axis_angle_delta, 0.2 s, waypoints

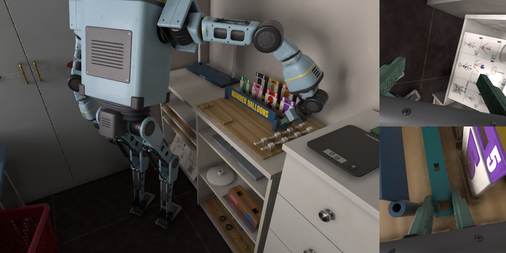R 172 -684 816, 34 51 -79, 83 -55 0, 28. L 132 298 441, 55 -22 -80, 66 -48 58, 110. Base. Camera -876 -774 1435, 73 40 -55, 47 -88 -3

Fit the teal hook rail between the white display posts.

right position: 0.0 0.0 2.8; rotation: 0.39 -0.92 -0.07 0.7; gripper: 0.0
left position: 0.0 -0.1 0.0
base: -0.1 0.0 0.0
